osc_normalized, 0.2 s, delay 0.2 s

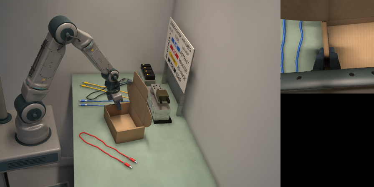R 508 87 916, 27 0 -96, 2 -100 0, 9. Base. Camera 66 -1159 1913, 34 76 -56, 93 -34 10

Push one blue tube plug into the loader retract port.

[0.052, -0.107, 0.178, 0.000, 0.000, 0.000, 1.00, 0.000, 0.000, 0.000]
